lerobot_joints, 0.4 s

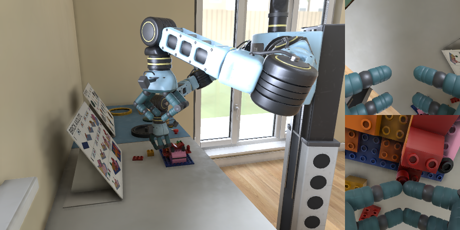R joints 61 23 -85 78 -115 79 114, 488 -83 52, 0 0 -100, -54 84 0, 0, tips 19 -8 109, 19 8 109, -19 6 108, -19 -5 108. L joints 63 71 -46 112 -92 110 18, 423 340 318, 0 1 -100, 94 -34 0, 22, tips 19 19 109, 19 -19 109, -19 -19 109, -19 19 109. Torso joints 711. Base. Camera 337 970 511, 9 -96 -27, -100 -8 -1
{"right_j1.pos": 61.2, "right_j2.pos": 22.8, "right_j3.pos": -84.8, "right_j4.pos": 78.3, "right_j5.pos": -115.0, "right_j6.pos": 79.0, "right_j7.pos": 114.4, "right_grip.pos": 0, "right_thumb_x.pos": 18.6, "right_thumb_y.pos": -7.7, "right_thumb_z.pos": 109.3, "right_index_x.pos": 18.6, "right_index_y.pos": 8.2, "right_index_z.pos": 108.9, "right_middle_x.pos": -18.6, "right_middle_y.pos": 5.7, "right_middle_z.pos": 108.0, "right_ring_x.pos": -18.6, "right_ring_y.pos": -5.2, "right_ring_z.pos": 108.0, "left_j1.pos": 62.9, "left_j2.pos": 71.3, "left_j3.pos": -46.2, "left_j4.pos": 112.3, "left_j5.pos": -91.7, "left_j6.pos": 109.7, "left_j7.pos": 17.6, "left_grip.pos": 20, "left_thumb_x.pos": 18.5, "left_thumb_y.pos": 19.1, "left_thumb_z.pos": 109.2, "left_index_x.pos": 18.6, "left_index_y.pos": -19.2, "left_index_z.pos": 109.1, "left_middle_x.pos": -18.6, "left_middle_y.pos": -19.1, "left_middle_z.pos": 108.9, "left_ring_x.pos": -18.6, "left_ring_y.pos": 19.4, "left_ring_z.pos": 109.3, "t1.pos": 711.0, "forward.pos": 0.0, "left.pos": 0.0, "turn_left.pos": 0.0}

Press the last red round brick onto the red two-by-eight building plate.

{"right_j1.pos": 61.5, "right_j2.pos": 23.1, "right_j3.pos": -84.6, "right_j4.pos": 78.9, "right_j5.pos": -114.9, "right_j6.pos": 79.4, "right_j7.pos": 114.6, "right_grip.pos": 2, "right_thumb_x.pos": 18.6, "right_thumb_y.pos": -9.7, "right_thumb_z.pos": 109.4, "right_index_x.pos": 18.6, "right_index_y.pos": 10.2, "right_index_z.pos": 109.0, "right_middle_x.pos": -18.6, "right_middle_y.pos": 7.8, "right_middle_z.pos": 108.0, "right_ring_x.pos": -18.6, "right_ring_y.pos": -7.2, "right_ring_z.pos": 108.1, "left_j1.pos": 62.8, "left_j2.pos": 71.4, "left_j3.pos": -46.2, "left_j4.pos": 112.3, "left_j5.pos": -91.7, "left_j6.pos": 109.6, "left_j7.pos": 17.6, "left_grip.pos": 20, "left_thumb_x.pos": 18.5, "left_thumb_y.pos": 18.8, "left_thumb_z.pos": 109.1, "left_index_x.pos": 18.6, "left_index_y.pos": -19.5, "left_index_z.pos": 109.2, "left_middle_x.pos": -18.6, "left_middle_y.pos": -19.4, "left_middle_z.pos": 109.1, "left_ring_x.pos": -18.6, "left_ring_y.pos": 19.4, "left_ring_z.pos": 109.4, "t1.pos": 711.3, "forward.pos": 0.0, "left.pos": 0.0, "turn_left.pos": 0.0}
